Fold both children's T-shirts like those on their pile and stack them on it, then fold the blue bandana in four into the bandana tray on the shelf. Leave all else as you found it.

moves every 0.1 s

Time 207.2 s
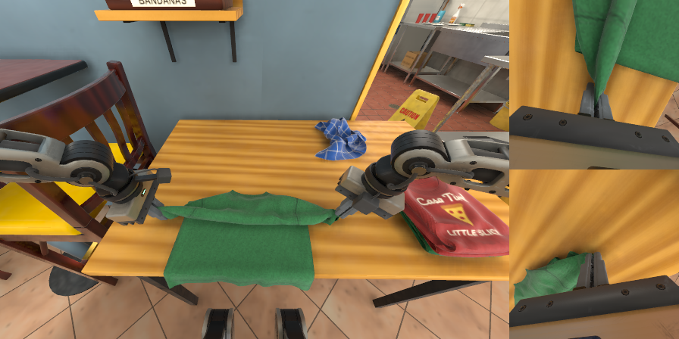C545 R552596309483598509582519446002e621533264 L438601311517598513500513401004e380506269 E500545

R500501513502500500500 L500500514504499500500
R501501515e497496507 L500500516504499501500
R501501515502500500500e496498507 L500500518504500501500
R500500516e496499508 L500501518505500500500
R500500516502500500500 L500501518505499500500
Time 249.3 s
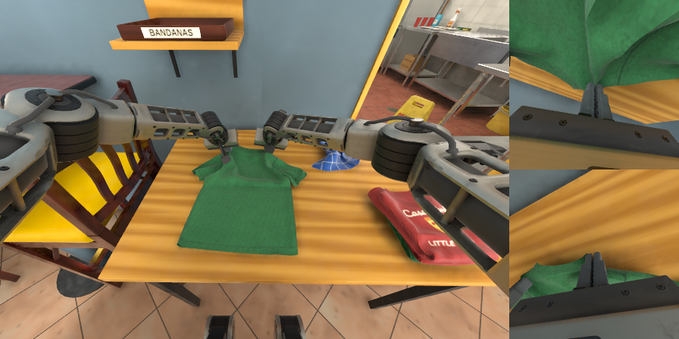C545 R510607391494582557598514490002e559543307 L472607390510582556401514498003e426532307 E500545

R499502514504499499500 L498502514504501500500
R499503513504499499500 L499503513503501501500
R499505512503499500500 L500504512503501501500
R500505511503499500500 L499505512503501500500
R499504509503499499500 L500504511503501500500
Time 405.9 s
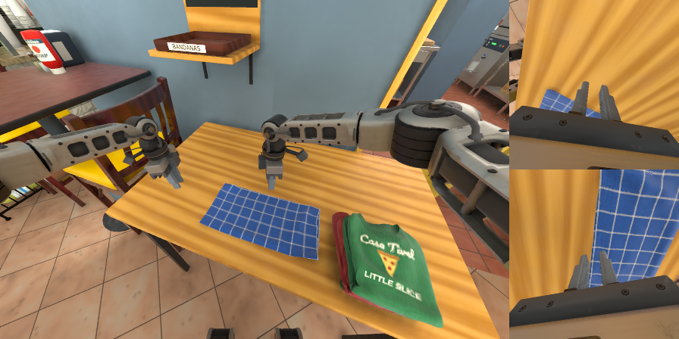C545 R512614347500600493501493400020e564536307 L432614348518598493500507600020e393544288 E500545

B500500529
R501500500 L501500501
R502500500 L502500501
hold
hold
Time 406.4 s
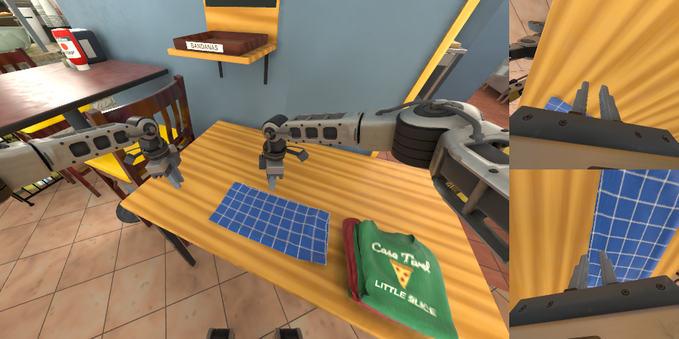C545 R512614347500600493501493400020e565536307 L432614348518598493500507600020e393544288 E500545

hold
R498499495501498500504 L503499502501503500504
R496497490502495500500 L506498504502507501500
R495496488503494499500 L507497505503510501500
R494497487503494499500 L508497505503510501500
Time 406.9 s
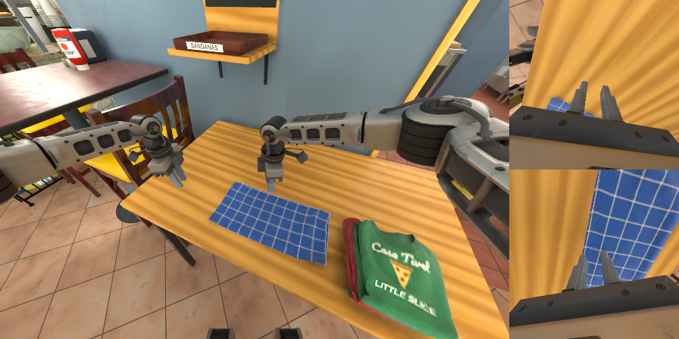C545 R511613343501600496507496400024e566534307 L434614350516598494509505599024e394544290 E500545

R492497486503493499500 L509497505504511501500
R492498485503492499500 L510497505504512501500
R491497484503492499504 L510497506504513501500
R490497485503491500503 L510497507504514501503
R489497485504491500500 L511497506505514501500
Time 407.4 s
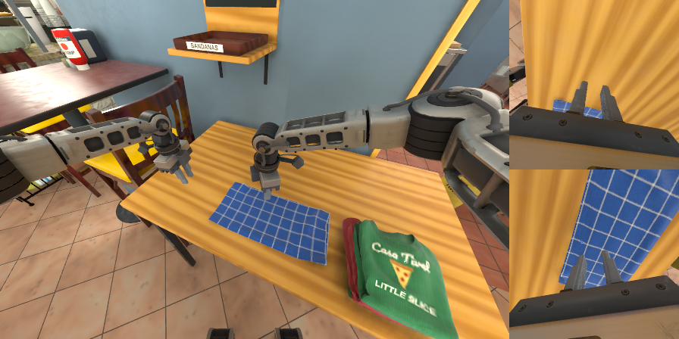C545 R506612335502600502521502402027e567531307 L439612353513599498532498595025e397543292 E500545

R489498485504490499500 L512498506505515501503
R489498485504490499500 L513498506505516501500
R488498486504490499504 L514498506505516501500
R487498487505489499500 L514498504505516501500
R486498488505489499500 L514498503505517501504
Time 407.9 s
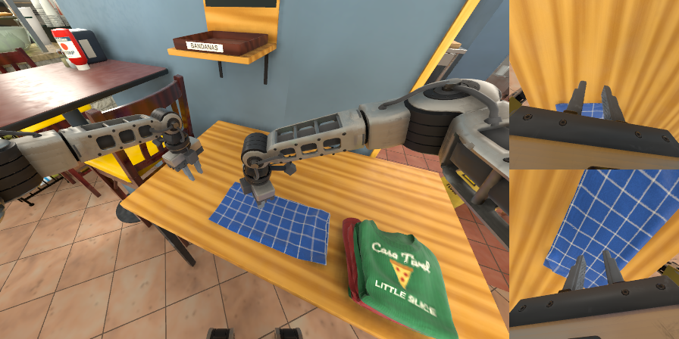C545 R500611328503599511540509409031e563529308 L446611356512599503558491581028e401543295 E500545

R487498490505489499500 L514499503506517501500
R488498491505489499503 L514500503506517501500
R488499492505489499500 L514500501505517501500
R487500493504489499500 L514500500505518502500
R487501495503489497500 L514500499505518502500
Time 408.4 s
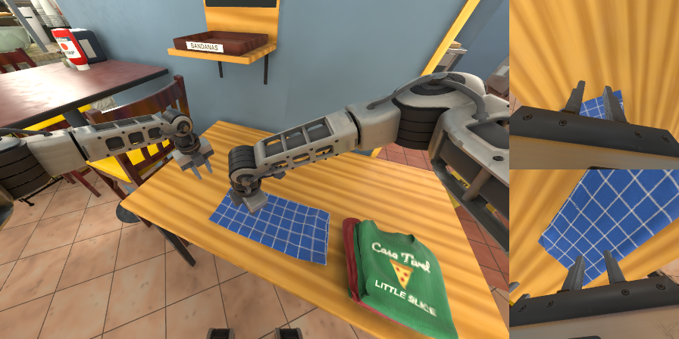C545 R493610323501598521558516420034e558527308 L454611357511599510581485556032e403543296 E500545

R487501496502490495500 L514501498504518502505
R487501496501491495500 L513502498504517503500
R486502497501491495500 L514502499504517503497
R486503498501491495500 L514502499504517503500
R486503499501491495500 L514503498503517503500
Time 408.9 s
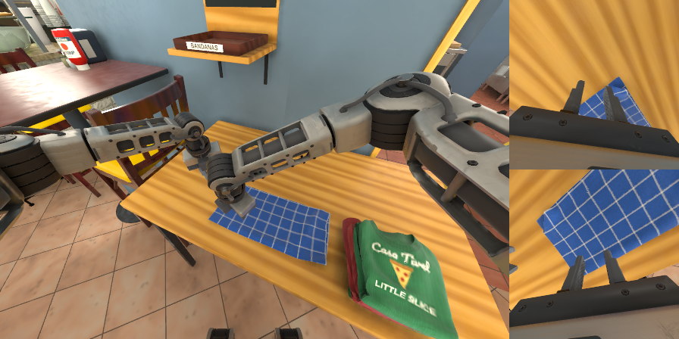C545 R485611321506597524572512432034e547527308 L462611356510599514596487525034e406543298 E500545

R485504499501492495500 L514504497503516503500
R484505500501492495500 L513504498503516502500
R484505501501492496500 L512505498503516502500
R485505501501492496500 L513505498503515502500
R485505502501492496500 L513505497503514502500
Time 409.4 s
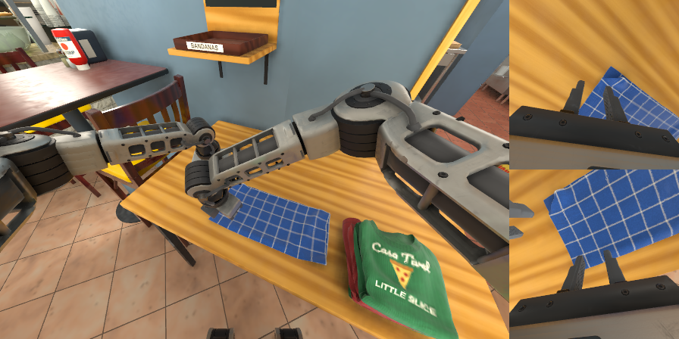C545 R477614322511596527583506444034e536530306 L469614355510598516599491495034e410544300 E500545

R485505502501493496500 L511505496503514503500
R485505503501493496500 L510505496503513502500
R486504504501494496500 L510505497503512502500
R488504505501494497500e487510495 L510506497502511502500
R489504504501494497500e492514496 L509505497502510502500
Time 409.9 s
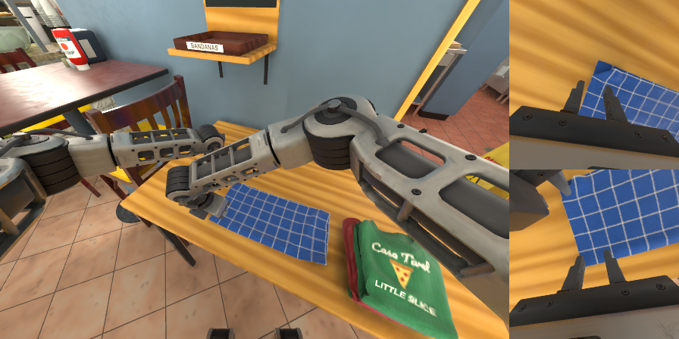C545 R470616323515594530589501455034e527534304 L474617353510598519596496471034e413546301 E500545

R489504504501495498500e491513496 L508504497502509501500e505499503
R490504504501496498500e490509495 L507504497501508501500
R494502503e495506497 L505501499501505501500
Re498502499
hold
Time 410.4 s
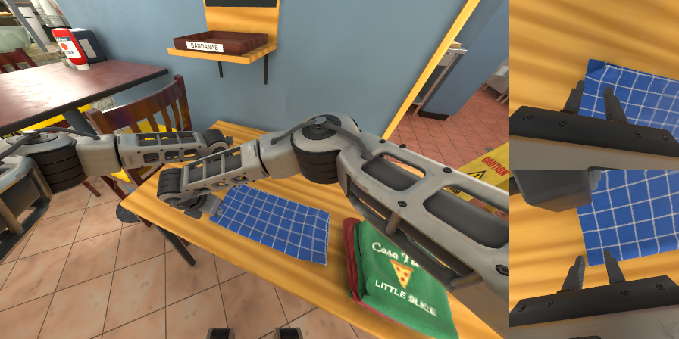C545 R466618325516594532592498460034e523538302 L477618352510598520592499460034e414545302 E500545

hold
R500505499e502507500 L500506499
R500511500e502513499 L500510500
R500514500e501517497 L500514500
R500514500e499515497 L500514501
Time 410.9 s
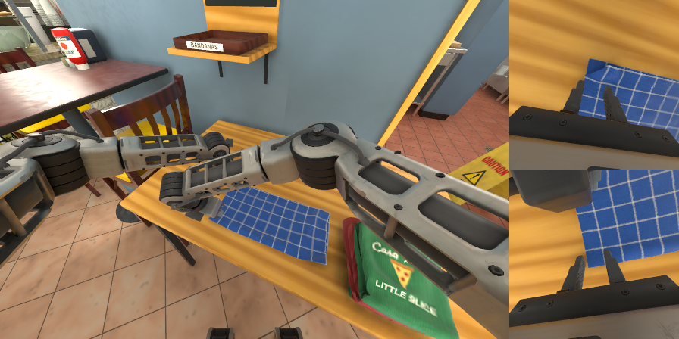C545 R466621325515594532592498460034e524542301 L477622352510598520592499460034e415547301 E500545

R500515500e499512497 L499515500
R500514500e499513497 L499513500
R500510500e500512497 L499510501
R500508500e501511497 L500509500
R500506500 L501506500
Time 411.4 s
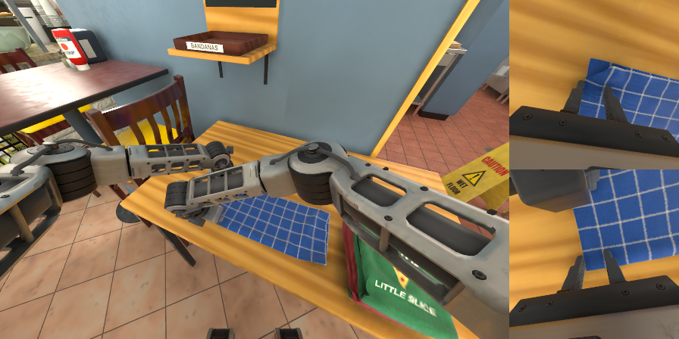C545 R466628325515593532592498460034e523549300 L477628352510598520592499460034e417550301 E500545

R500504500 L501504500
hold
hold
R501504500499500500494 L501504500500500499493
R502503500499500499490 L502504499500500499490
R503503500499500499490 L502504499
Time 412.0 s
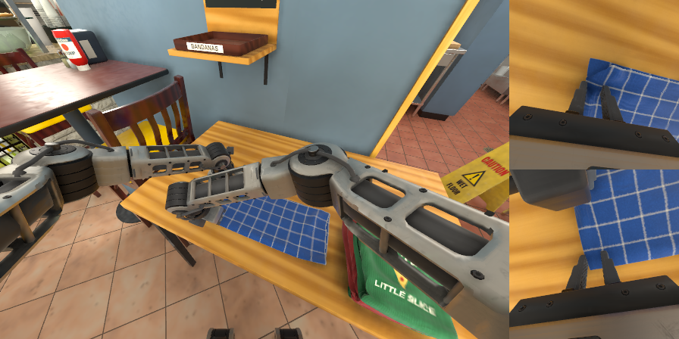C545 R466628325515593532592499460024e524549300 L477629352510597521592499461024e417550301 E500545

R503503499500500499496 L502504498499501500495
R503503499500500500500 L503503498
R503503499499500500492 L503503498499500500496
R503503499
R504503499499500499497 L502504499500500499494
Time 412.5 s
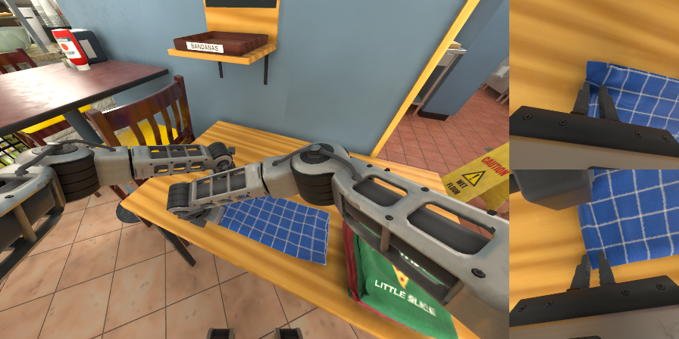C545 R467628325515593532592499460015e525549300 L478629352510597520592499460016e417550302 E500545

L503504498
R503503499500500500496 L503504498500500500497
R503503499 L503504499
R503503499499500499497 L503504499499500500497
R503503499499500499500
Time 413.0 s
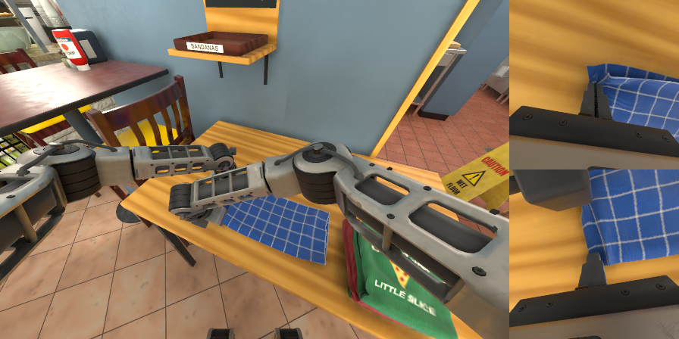C545 R468628325515593533592499461000e525549301 L479628351510597521592499460002e418551302 E500545

R502503499 L502504499
R502503499
R502503499 L502504498
R502503499
hold
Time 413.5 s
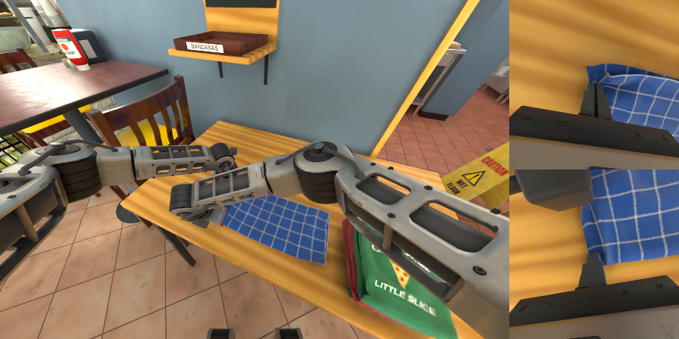C545 R468628324516593533592498461000e526549301 L480628351510597520592499460002e418551302 E500545

L501504499
hold
L501503499
L502501499
L502498499
L502494499
L502491499
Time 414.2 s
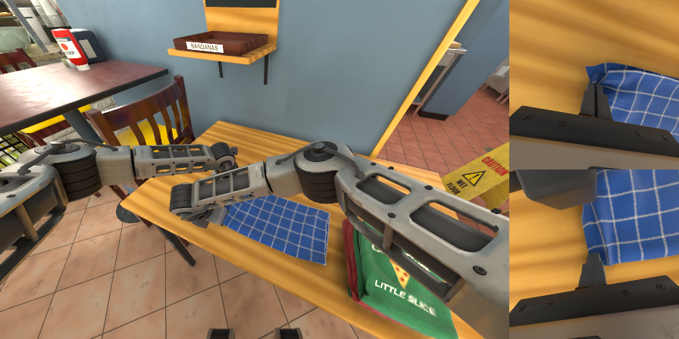C545 R468628324516593532592498461000e526549301 L481627350510597520592499460002e418550302 E500545

L502489499
L503488500
L502488500
L502488500
L502490501
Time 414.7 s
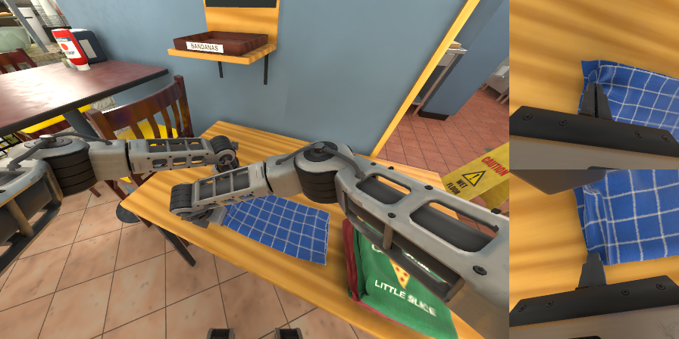C545 R469628324516593533592498460000e526549301 L482621349510598520592499460002e417547302 E500545

L503492502
L502494502
hold
hold
hold
L501501504
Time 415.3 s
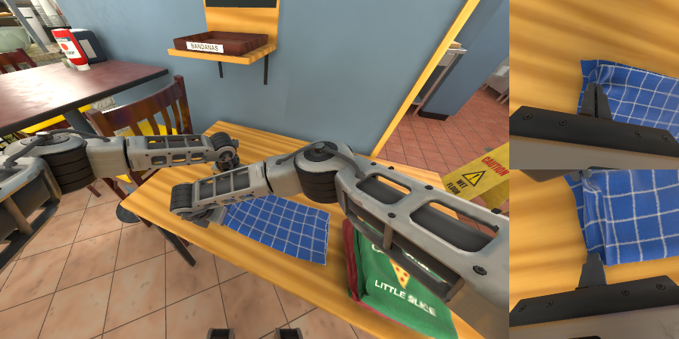C545 R469628325516593533592498460000e526549301 L482619349510598519592499460002e417546303 E500545

L500503505
L501504505
L501505504
L501505503
L501506502
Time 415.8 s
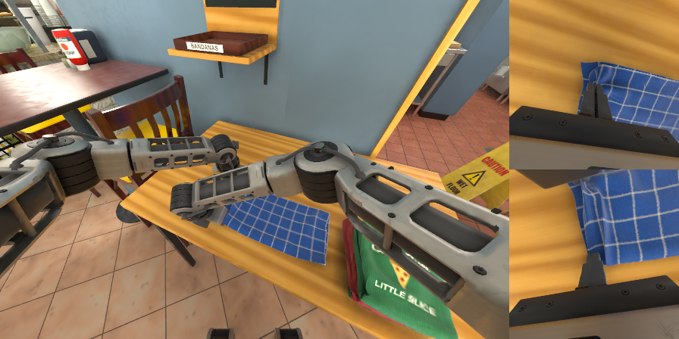C545 R469628325516593533592498460000e526549301 L482622350510598519592499460002e418548303 E500545

L502506500
L503506497
L504506495
L504507494
L504506493
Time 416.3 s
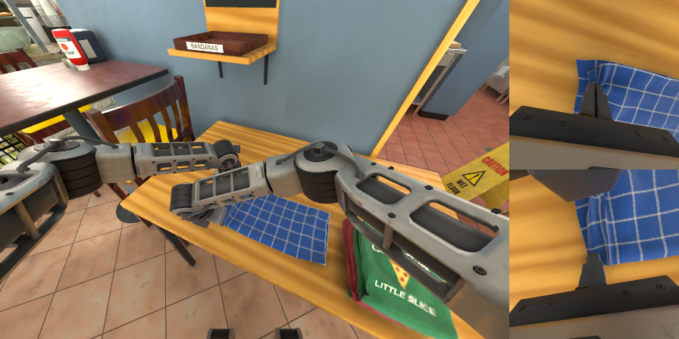C545 R469628324516593533592498460000e526549301 L483625349510597520592499460002e419549302 E500545

L504505494
L503504495
L502504496
L502503497
L502502497
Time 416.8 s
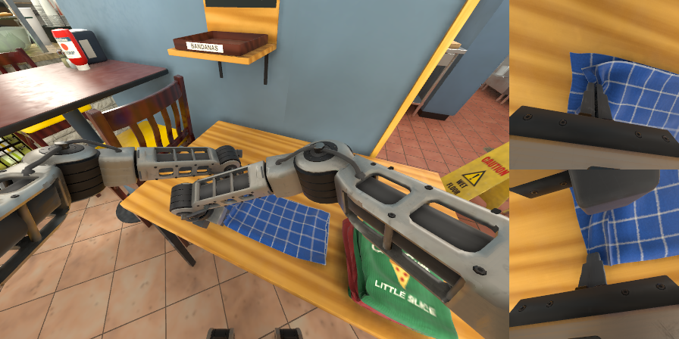C545 R469628324516593533592498460000e526549301 L485627346510597520592499460002e420551302 E500545

hold
hold
hold
R499502499 L499500502
R498502499 L498500503
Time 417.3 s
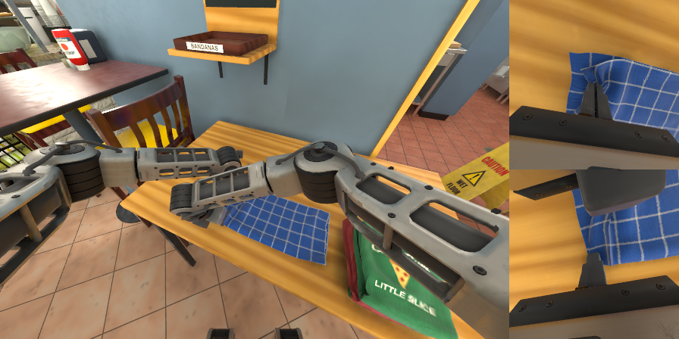C545 R469628324516593532592498460000e526549301 L485627346510597520592499460002e419551302 E500545

R497502500 L498499504
R496501501 L497498505
R495501501 L497498506
R495501501 L497499506
R496501501 L498500505
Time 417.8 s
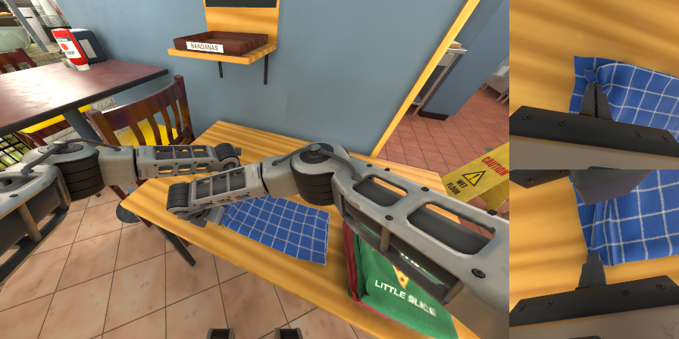C545 R467628325516593532592498460000e524549300 L484627348510597520592499460002e419550302 E500545

R496501501 L498500504
R495501501 L498501505
R495501501 L497501505
R496501500 L498501505
R497501500 L499501504
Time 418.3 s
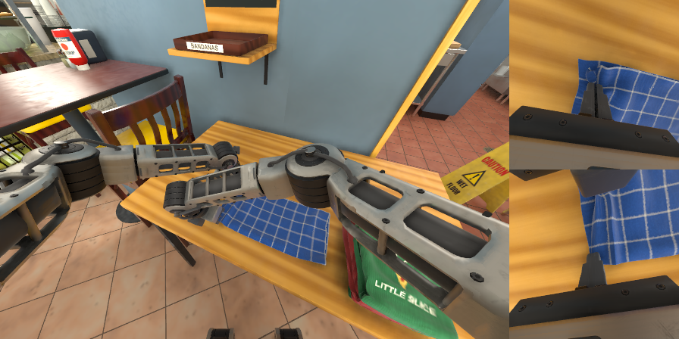C545 R465628326516593532592498460000e522549299 L482627350510598520592499460002e420550302 E500545

L500501503
L500500501
hold
hold
R500499499 L500496501
R500496500 L500493501
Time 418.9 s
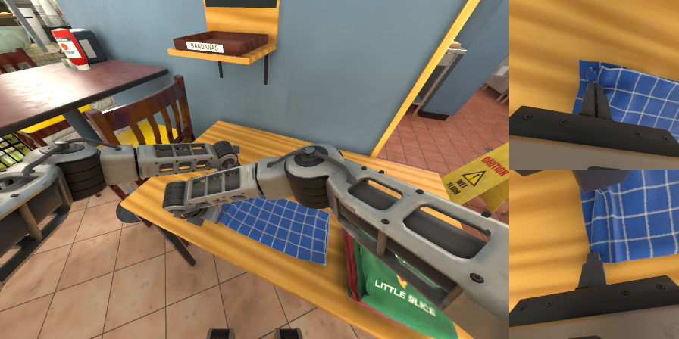C545 R465628325516593532592498461000e522549299 L482626351510597520592499460002e420550302 E500545

R501494501 L499492501
R501494501500500500507 L499494501500500500505
R501494500499500501500 L499496501
R502493499498500501513 L499498500500500500506
R503492499497500502500 L499499500
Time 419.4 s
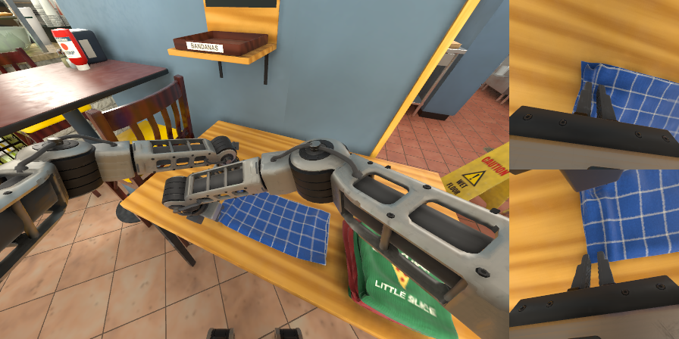C545 R465625325515594531592498461013e524547300 L482624352510597520592499460010e419549302 E500545

R503491499495500503508 L499500500500500500507
R504491500495500503500 L499500501
R504492500495500503507 L499500500499500500507
R503494500495500503500 L499500500498500501500e502495502
R503495500495500502504 L499499500497500502506e504492503
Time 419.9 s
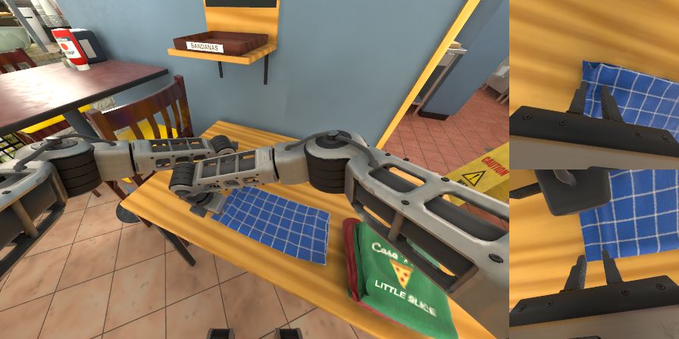C545 R467620325509597522592500461028e530545303 L481623352510598519592498460024e419548303 E500545

R503496500495500502500 L499496500495500503500e508493504
R503496500496500502505 L499493500494500503506
R503497499495500502500 L500490501493500504500
R503497499495500502505 L501488501493500504506
R503498499495500502500 L501486502493500503500
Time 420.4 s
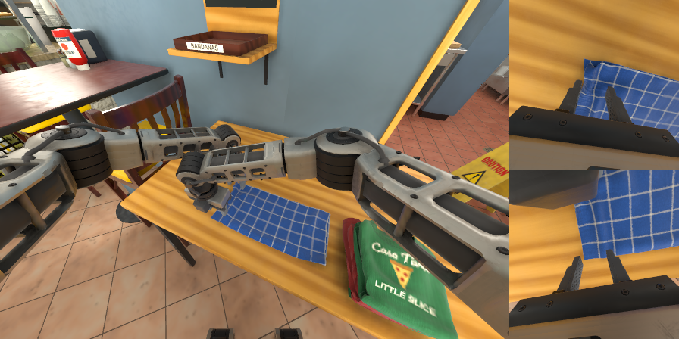C545 R469618325506599513592500461042e534545304 L481619352504600508592500460042e424545305 E500545

R502498499496500502500 L500486502494500503500
L500491501496500502500
R501500500499500500500
hold
hold
